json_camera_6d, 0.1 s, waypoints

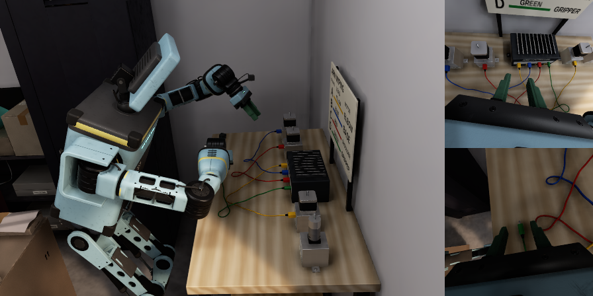R -4 83 1708, 9 42 90, 100 -6 -7, 47. L 138 -135 1623, 65 75 17, -33 47 -82, 34. Base. Camera 938, -8 -87 -48
{"right": {"position": [-0.004, 0.083, 1.708], "rotation": [-0.025, -0.905, 0.424, 0.996, -0.061, -0.072], "gripper": 0.047}, "left": {"position": [0.138, -0.135, 1.623], "rotation": [0.691, -0.475, -0.544, -0.325, 0.468, -0.822], "gripper": 0.034}, "base": [0.000, 0.000, 0.000]}

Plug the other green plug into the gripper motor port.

{"right": {"position": [0.000, 0.103, 1.719], "rotation": [-0.015, -0.910, 0.414, 0.995, -0.054, -0.082], "gripper": 0.028}, "left": {"position": [0.138, -0.135, 1.624], "rotation": [0.685, -0.481, -0.548, -0.324, 0.473, -0.819], "gripper": 0.034}, "base": [0.000, 0.000, 0.000]}
